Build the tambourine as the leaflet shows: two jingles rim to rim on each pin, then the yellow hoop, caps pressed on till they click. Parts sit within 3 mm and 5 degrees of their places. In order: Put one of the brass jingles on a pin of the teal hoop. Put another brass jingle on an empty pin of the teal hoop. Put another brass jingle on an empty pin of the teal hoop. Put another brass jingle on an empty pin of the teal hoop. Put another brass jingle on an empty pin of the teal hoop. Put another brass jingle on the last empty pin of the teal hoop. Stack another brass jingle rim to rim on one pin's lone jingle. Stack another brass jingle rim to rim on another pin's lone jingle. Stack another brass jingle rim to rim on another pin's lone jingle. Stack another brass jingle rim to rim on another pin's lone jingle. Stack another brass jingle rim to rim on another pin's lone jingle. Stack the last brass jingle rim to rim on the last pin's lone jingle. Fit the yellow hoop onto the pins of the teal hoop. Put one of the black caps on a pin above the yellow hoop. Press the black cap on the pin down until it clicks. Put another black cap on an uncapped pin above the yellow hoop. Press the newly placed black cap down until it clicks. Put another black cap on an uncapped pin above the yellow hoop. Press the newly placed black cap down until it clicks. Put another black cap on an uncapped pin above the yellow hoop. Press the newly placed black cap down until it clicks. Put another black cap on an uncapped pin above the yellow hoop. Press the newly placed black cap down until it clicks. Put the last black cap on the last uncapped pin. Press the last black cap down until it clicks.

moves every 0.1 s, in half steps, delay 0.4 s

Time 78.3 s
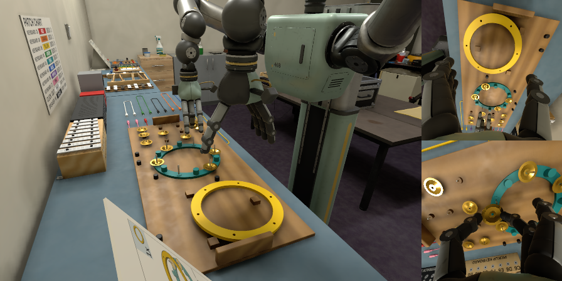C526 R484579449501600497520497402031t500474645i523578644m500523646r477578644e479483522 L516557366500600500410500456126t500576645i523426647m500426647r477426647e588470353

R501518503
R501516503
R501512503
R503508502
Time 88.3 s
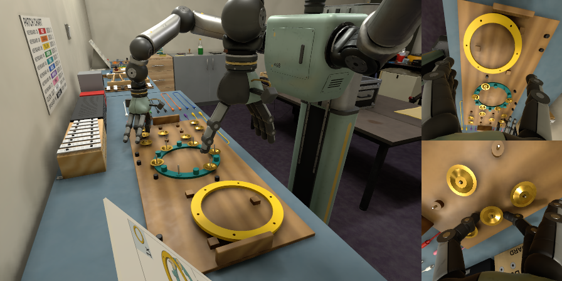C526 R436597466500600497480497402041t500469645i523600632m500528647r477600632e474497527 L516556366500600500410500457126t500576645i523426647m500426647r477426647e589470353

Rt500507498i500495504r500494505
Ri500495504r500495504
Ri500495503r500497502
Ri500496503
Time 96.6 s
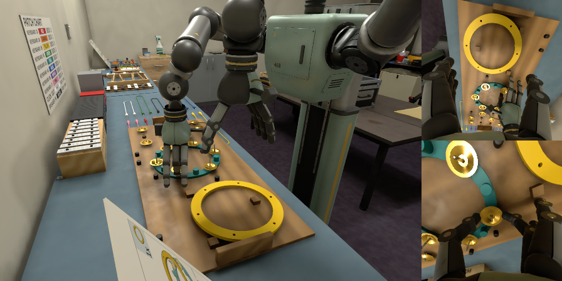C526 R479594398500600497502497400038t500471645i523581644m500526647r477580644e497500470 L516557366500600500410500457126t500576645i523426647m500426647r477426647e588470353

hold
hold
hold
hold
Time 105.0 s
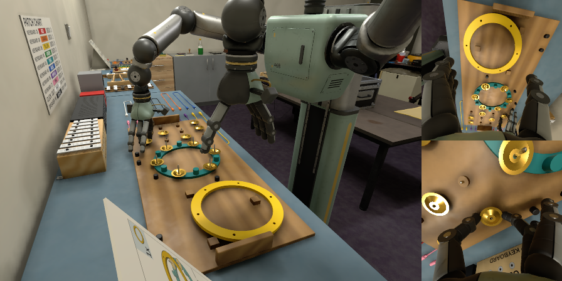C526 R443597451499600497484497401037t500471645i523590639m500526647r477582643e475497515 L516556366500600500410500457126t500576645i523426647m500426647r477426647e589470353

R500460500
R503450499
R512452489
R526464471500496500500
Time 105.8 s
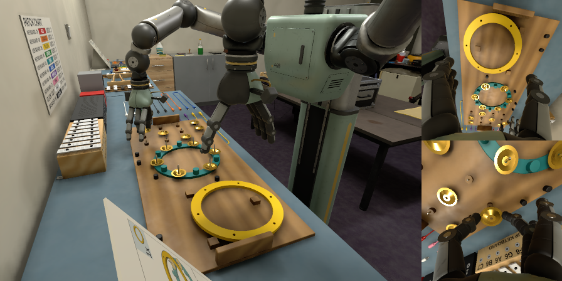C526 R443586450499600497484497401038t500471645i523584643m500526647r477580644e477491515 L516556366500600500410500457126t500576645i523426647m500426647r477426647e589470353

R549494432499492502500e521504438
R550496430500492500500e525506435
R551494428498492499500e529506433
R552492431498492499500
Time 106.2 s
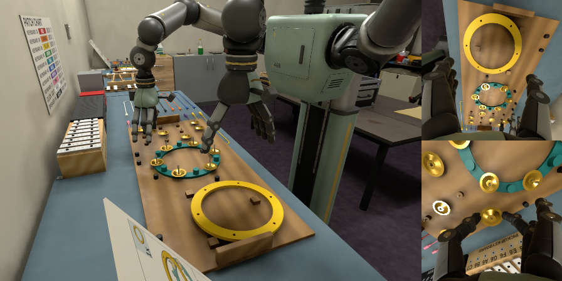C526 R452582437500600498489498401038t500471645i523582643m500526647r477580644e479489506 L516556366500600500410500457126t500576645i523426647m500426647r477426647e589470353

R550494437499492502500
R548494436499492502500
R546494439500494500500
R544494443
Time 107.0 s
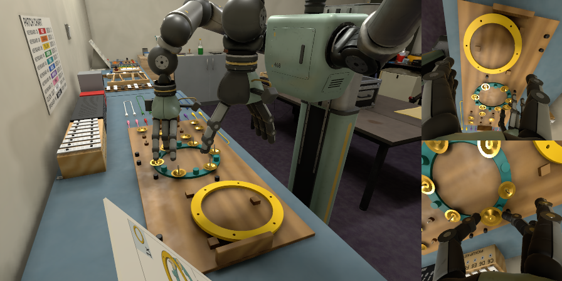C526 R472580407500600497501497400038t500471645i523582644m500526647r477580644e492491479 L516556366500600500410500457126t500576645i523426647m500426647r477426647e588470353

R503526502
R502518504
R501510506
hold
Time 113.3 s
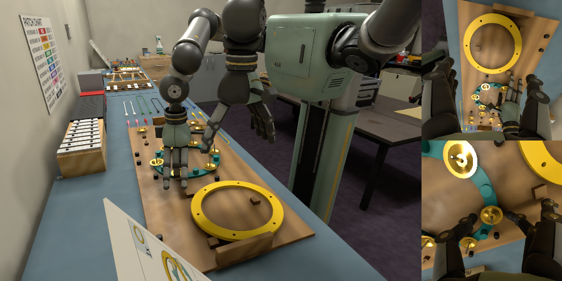C526 R479596398500600497501497400053t500464645i523592637m500535647r477593637e497501471 L516556366500600500410500457126t500576645i523426647m500426647r477426647e588470353

hold
Rr500504497
hold
R501494503
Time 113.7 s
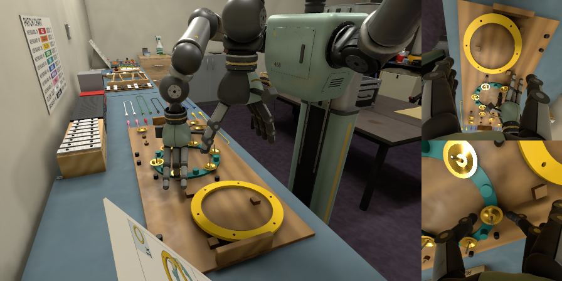C526 R479596398500600497501497400054t500464645i523602630m500535647r477596635e497501471 L516556366500600500410500457126t500576645i523426647m500426647r477426647e588470353

R501488503r500504496
R501480506r500504496
R501472506
R502462504
R502458508
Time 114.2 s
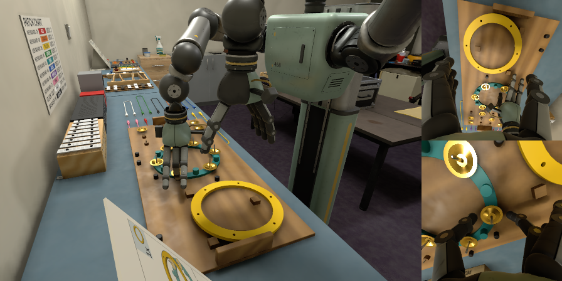C526 R479595398500600497501497400054t500464645i523602629m500535647r477599633e497501470 L516556366500600500410500457126t500576645i523426647m500426647r477426647e588470353

R497464524
R486476543
R481486559
R479494570501498498500
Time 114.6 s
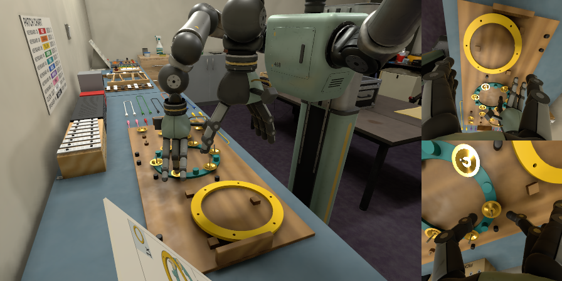C526 R479588398500600497501497400054t500464645i523602629m500535647r477598633e497498471 L516556366500600500410500457126t500576645i523426647m500426647r477426647e588470353

R477498576501496498500e465486561
R476500577500496500500e468486565
R476498577e468490568
R475496579500498500500e470492569
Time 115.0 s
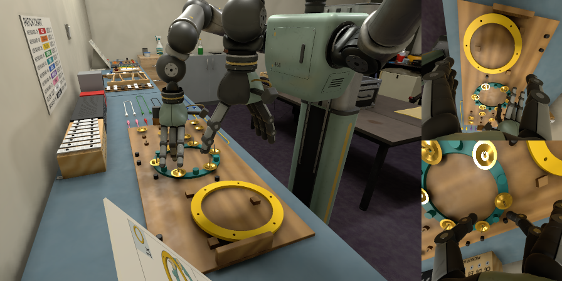C526 R476584408500600497502497400054t500464645i523602629m500535647r477598633e491493480 L516556366500600500410500457126t500576645i523426647m500426647r477426647e588470353

R473498583500496500500e474492569
R474500585
R475498586501496498500
R476496585
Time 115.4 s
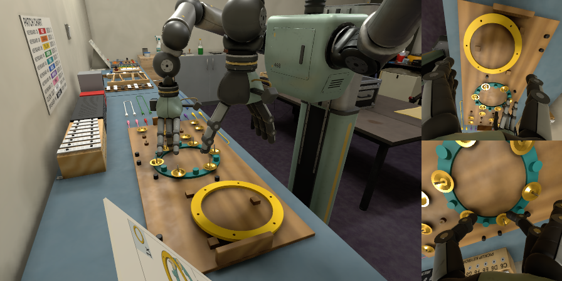C526 R470584424500600497504497400054t500464645i523602629m500535647r477598633e483490495 L516556366500600500410500456126t500576645i523426647m500426647r477426647e589470353

R476498582500498500500
R474500581500496500500
R474500578e497494560
R475500576502498501500
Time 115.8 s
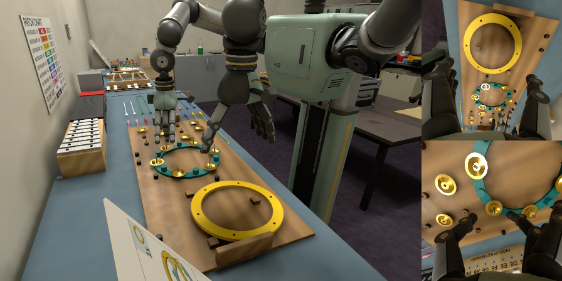C526 R465584442500600497507497400054t500464645i523602629m500535647r477598633e478488512 L516556366500600500410500457126t500576645i523426647m500426647r477426647e589470353

R477498573502498501500
R478500567
R481512555
R487528539
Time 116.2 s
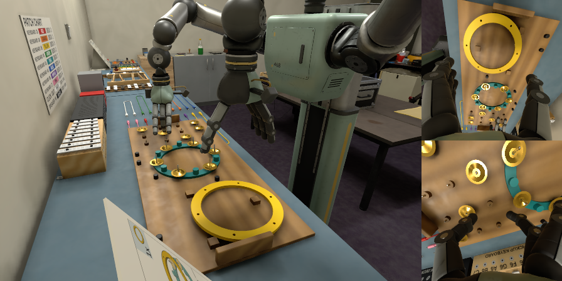C526 R459584459500600497509497400054t500464645i523602629m500535647r477598633e476488528 L516556366500600500410500457126t500576645i523426647m500426647r477426647e589470353

R493540522
R500544507
R503538499
R503530499e496512488
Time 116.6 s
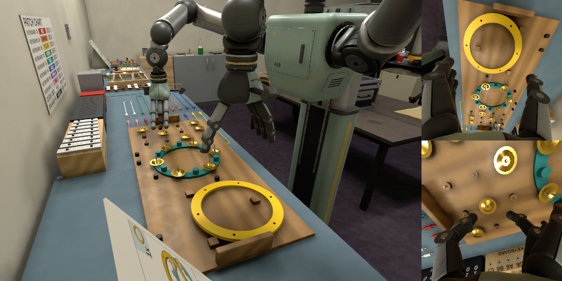C526 R454586472500600497510497401054t500464645i523602629m500535647r477598633e477488540 L516556366500600500410500457126t500576645i523426647m500426647r477426647e588470353

R503518499
R503510502
R502504501
hold
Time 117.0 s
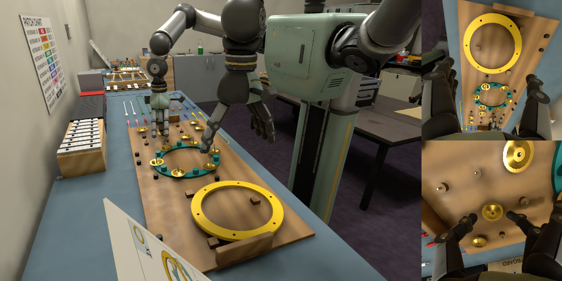C526 R454595473500600497510497401054t500464645i523602629m500535647r477598633e475493540 L516556366500600500410500456126t500576645i523426647m500426647r477426647e588470353

hold
hold
hold
hold
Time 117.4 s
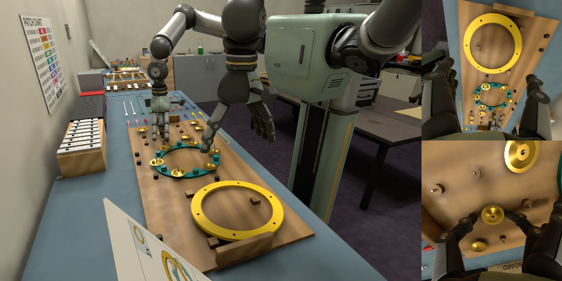C526 R454597474500600497510497401054t500464645i523602629m500535647r477598633e475494540 L516556366500600500410500457126t500576645i523426647m500426647r477426647e589470353

hold
hold
hold
R503498499
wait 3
R503498499
hold
R503500499
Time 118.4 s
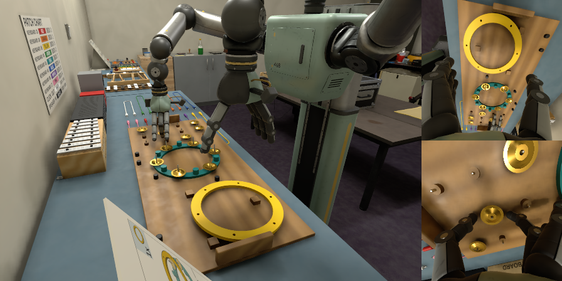C526 R454597473500600497510497401054t500464645i523602629m500535647r477598633e475494539 L516556366500600500410500457126t500576645i523426647m500426647r477426647e588470353

hold
hold
hold
R502498501t500504500m500496500
Rt500505500m500494500
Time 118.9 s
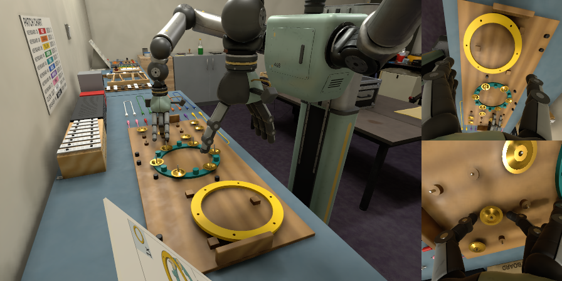C526 R454598473500600497510497401054t500464645i523602629m500535647r477598633e475494539 L516556366500600500410500457126t500576645i523426647m500426647r477426647e588470353

Rt500505500
Rt500505500m500494500
Rt500505500m500494500
Rt500505500m500494500
Rt500505500m500494500
R502498501t500503499i500499501m500494498r500504497
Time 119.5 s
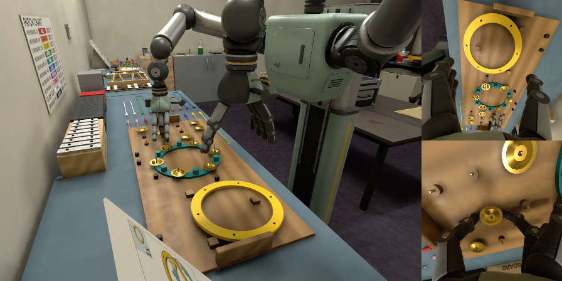C526 R454598473500600497510497401045t500468645i523602629m500530647r477598633e475494539 L516556366500600500410500457126t500576645i523426647m500426647r477426647e589470353

Rt500506498i500495504m500490496r500501499
Ri500494505r500497503
Rt500508498i500494505m500489497r500493505
Ri500494505m500490498r500494505
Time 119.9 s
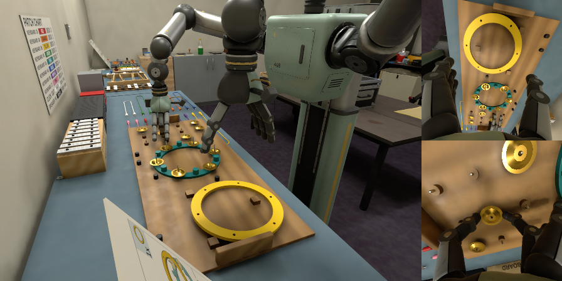C526 R454597473500600497510497401039t500471645i523602629m500527648r477598633e475494539 L516556366500600500410500457126t500576645i523426647m500426647r477426647e588470353

Ri500494505r500494505
Ri500493505r500493504
Ri500493504r500496503
R502498501i500495504r500497502
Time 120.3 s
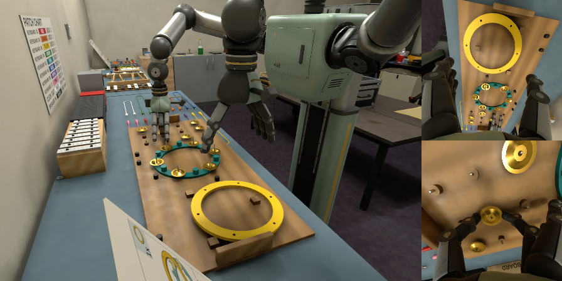C526 R454597473500600497510497401037t500471645i523597634m500526646r477595635e475494539 L516556366500600500410500457126t500576645i523426647m500426647r477426647e588470353

R502496501i500494503r500495503
R502494501i500494503r500498501
R503492499i500497501r500499501
R502492501i500496502r500498501
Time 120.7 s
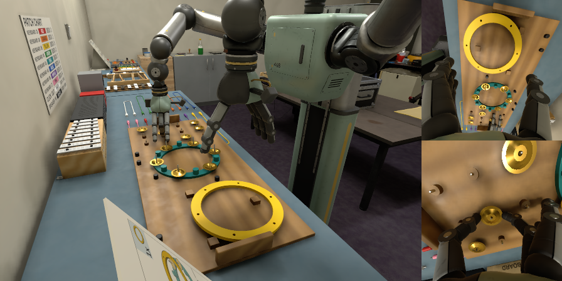C526 R454597473500600497510497401037t500471645i523589640m500526647r477590639e475494539 L516556366500600500410500457126t500576645i523426647m500426647r477426647e588470353

R502490501i500497502r500498501
R502488501r500501499
R502484501r500499500
R501474503
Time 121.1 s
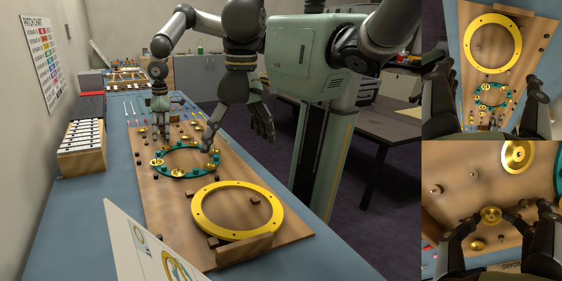C526 R454597473500600497510497401037t500471645i523583642m500526647r477588641e475494539 L516556366500600500410500457126t500576645i523426647m500426647r477426647e589470353

R499458502
R506448494i500500499r500496502
R519444486
R537456472
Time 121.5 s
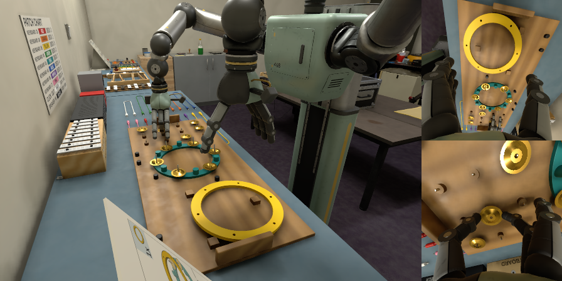C526 R454594473500600497510497401037t500471645i523580644m500526647r477586642e475493540 L516556366500600500410500457126t500576645i523426647m500426647r477426647e589470353

R554474456e503480466
R567488448e500486455
R572492444e501492451
R573494445e502496449
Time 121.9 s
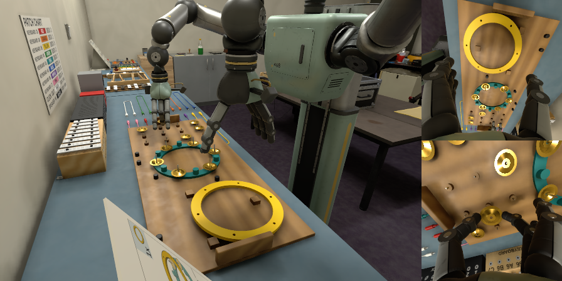C526 R456583471500600497510497401037t500471645i523580644m500526647r477582643e477488540 L516556366500600500410500457126t500576645i523426647m500426647r477426647e589470353

R570492447e502496449
R563494450e502498449
R559498452e503500447
R547512464e502508456
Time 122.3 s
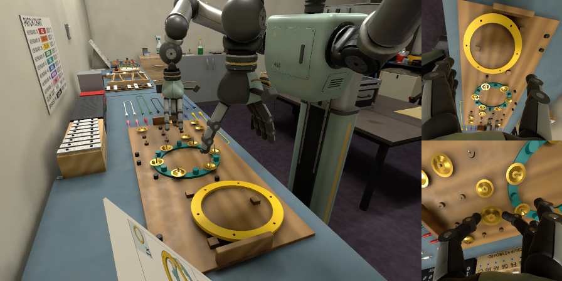C526 R471581459500600497510497401037t500471645i523580643m500526647r477581644e477485532 L516557366500600500410500456126t500576645i523426647m500426647r477426647e588470353

R527530480498498499500
R512536496
R502528504
R500516504
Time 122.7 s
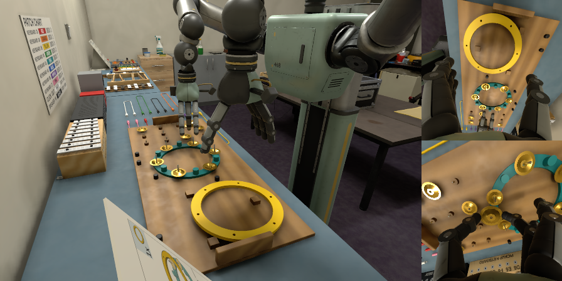C526 R484580448500600498510498401037t500471645i523580643m500526647r477581644e478484521 L516556366500600500410500457126t500576645i523426647m500426647r477426647e588470353

R501506503
hold
hold
hold
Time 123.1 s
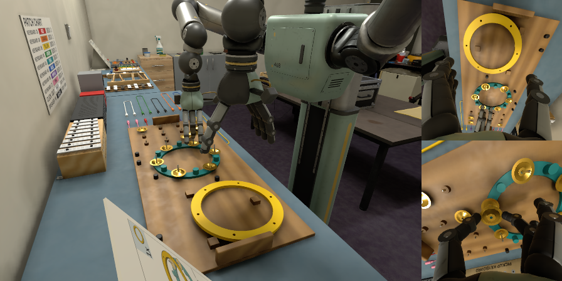C526 R486587446501600497511497401037t500471645i523580643m500526647r477581644e477488517 L516556366500600500410500457126t500576645i523426647m500426647r477426647e588470353

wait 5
R501502503
R502506504
R503506502
R502506501
R501504503
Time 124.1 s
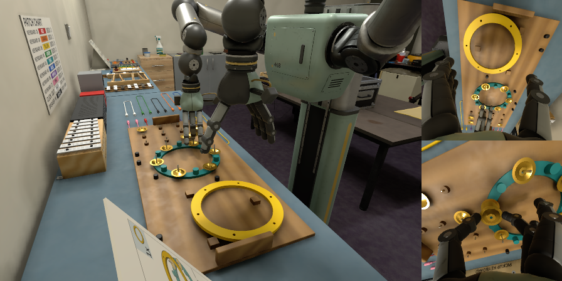C526 R486587446501600497511497401037t500471645i523580643m500526647r477581644e477488517 L516556366500600500410500456126t500576645i523426647m500426647r477426647e589470353

R501502503
R501502503
hold
hold
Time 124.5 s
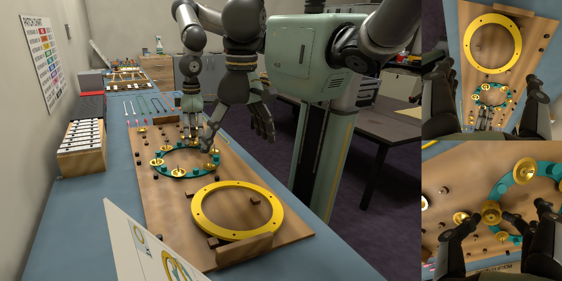C526 R486589446500600497511497401037t500471645i523580643m500526647r477581644e477489517 L516556366500600500410500457126t500576645i523426647m500426647r477426647e588470353

hold
hold
hold
hold
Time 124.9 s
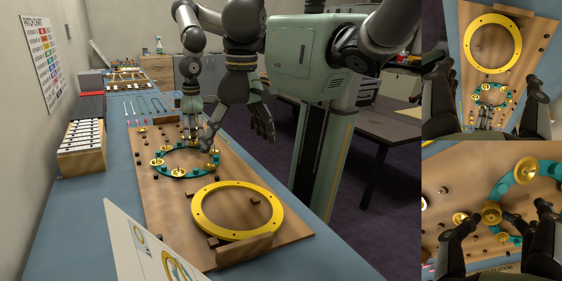C526 R486590446501600497511497401037t500471645i523580643m500526647r477581644e477490517 L516556366500600500410500457126t500576645i523426647m500426647r477426647e588470353

hold
R503500502
R503502502
hold
R501504503
R502506501
R502508501
R501508503
R501510503
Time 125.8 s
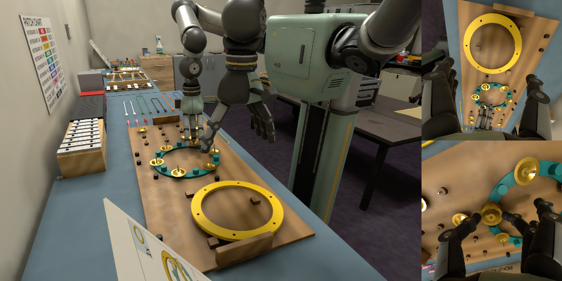C526 R486590446501600497511497401037t500471645i523580643m500526647r477581644e477490516 L516556366500600500410500457126t500576645i523426647m500426647r477426647e588470353

R501512503
R502512501
R503510502
R502508504
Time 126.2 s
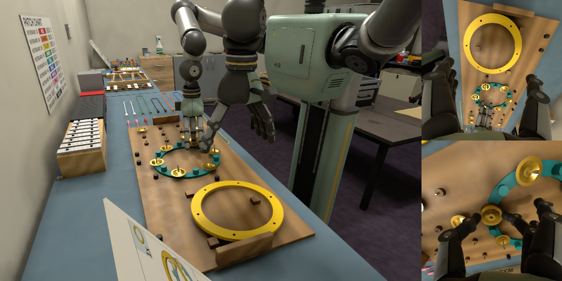C526 R486592446501600497511497401037t500471645i523580643m500526647r477581644e476491516 L516556366500600500410500457126t500576645i523426647m500426647r477426647e588470353

R501504503
R502502501
hold
hold
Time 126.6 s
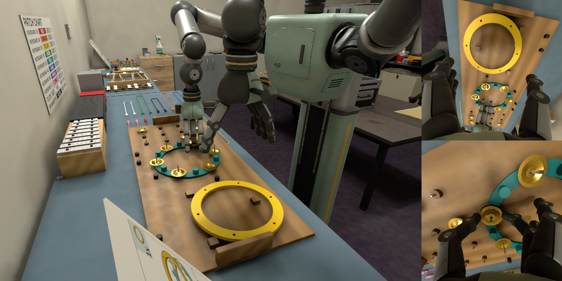C526 R486595446501600497511497401037t500471645i523580643m500526647r477581644e476493515 L516556366500600500410500457126t500576645i523426647m500426647r477426647e588470353

R501498503
hold
hold
Rt500506499m500493499r500499500
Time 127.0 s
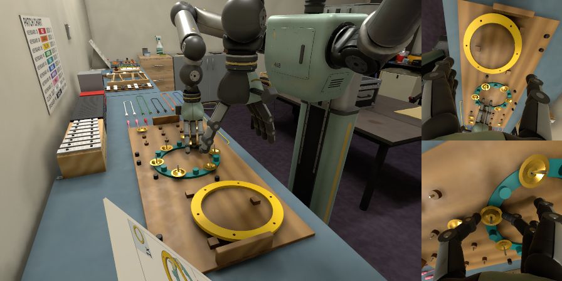C526 R486596446501600497511497401037t500471645i523580643m500526647r477581644e476493515 L516556366500600500410500457126t500576645i523426647m500426647r477426647e589470353

Rt500502500m500498500
Rt500499500m500501500r500501500
Rr500501500
Rt500499500
Rt500499500m500501500
